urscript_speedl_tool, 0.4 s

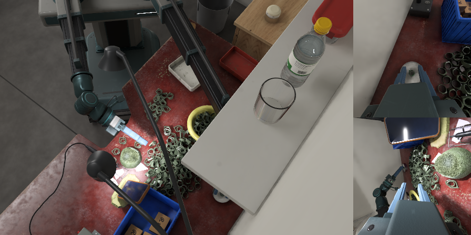R -77 1279 511, 79 47 -39, -30 85 42, 32. L 211 1360 348, -18 81 -56, -95 0 30, 32. Camera 1399, 3 90 43, 100 -3 0

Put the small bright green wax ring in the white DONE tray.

speedl(in_tool([0.000, 0.000, 0.000, 0.00, 0.00, 0.00]), a=5) # right
rq_move(152) # right
speedl(in_tool([0.010, -0.001, -0.015, 0.42, 0.11, -0.56]), a=5) # left
rq_move(154) # left
